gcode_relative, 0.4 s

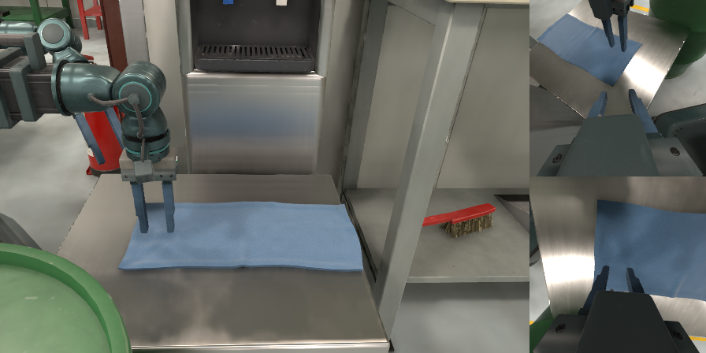R 353 -470 470, 0 0 -100, 74 -67 -1, 32. L 383 -295 529, -5 -66 -75, -99 14 -6, 40. Camera 56 -971 909, 64 57 -52, 68 -74 3

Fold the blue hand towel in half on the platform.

T1 G91 G1 X-24.0 Y-8.1 Z-0.1 A0.4 B0.7 C-1.1 S31.7
T2 G91 G1 X4.2 Y-20.1 Z-22.8 A9.3 B-3.0 C-8.5 S32.4
